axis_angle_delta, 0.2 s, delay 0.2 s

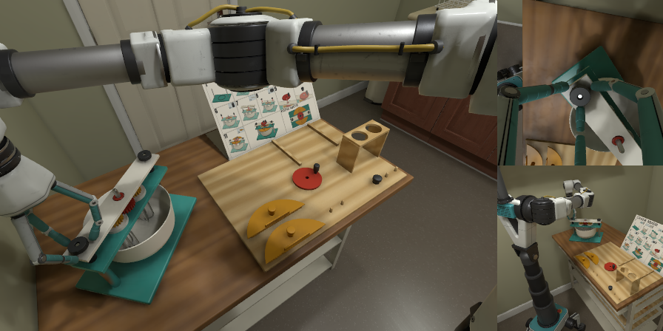R 623 69 195, 0 0 -100, 63 -78 1, 39, tips 0 -26 199, 23 13 199, -22 14 200. Base. Camera 216 132 616, 35 -62 -70, -89 -45 -5

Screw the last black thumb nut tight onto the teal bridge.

position: 0.1 0.0 -0.1; rotation: 0.00 0.01 1.00 58.7; gripper: 3.2; thumb: 0.0 0.5 0.0; index: -0.4 -0.2 0.0; middle: 0.4 -0.3 0.0
base: 0.0 0.0 0.0
